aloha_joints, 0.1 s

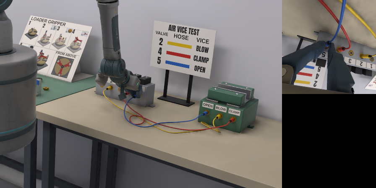R joints 6 73 96 -20 -43 5, 735 -18 61, 79 15 -60, -18 98 0, 12. Torso joints 415. Camera -696 -1135 607, 76 58 -29, 62 -78 9
[0.107, 1.274, 1.678, -0.346, -0.752, 0.079, 0.13, 0.415]

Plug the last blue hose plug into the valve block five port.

[0.107, 1.276, 1.678, -0.345, -0.762, 0.078, 0.30, 0.415]
